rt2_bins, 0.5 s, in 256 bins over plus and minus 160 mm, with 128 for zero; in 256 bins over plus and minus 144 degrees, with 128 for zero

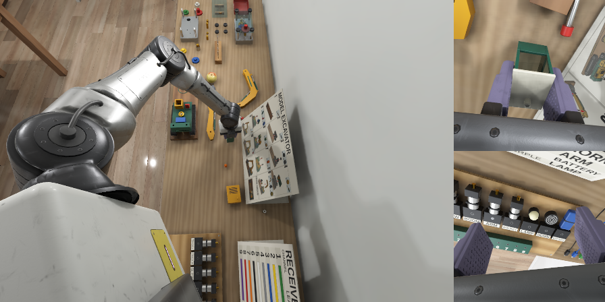R 60 -240 210, -1 -1 -100, 2 -100 1, 94. L 407 409 69, 0 0 -100, 94 -35 0, 35. Base. Head 61 69. Camera 187 48 936, 18 31 -93, 87 -49 0

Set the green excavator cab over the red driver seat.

0 128 128 128 128 128 128 0 88 210 182 128 128 125 190 128 128 128 128 128
